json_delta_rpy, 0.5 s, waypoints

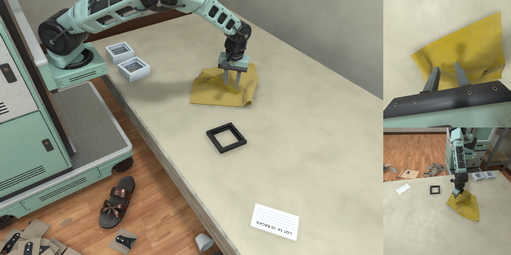R 739 -389 73, 0 0 -100, -66 75 0, 36. Camera 101 -1101 781, 37 59 -72, 85 -53 0

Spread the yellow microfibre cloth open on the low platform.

{"arm": {"position": {"x": 53.2, "y": -71.0, "z": -25.7}, "rotation": {"roll": 0.1, "pitch": 0.1, "yaw": -0.5}}}
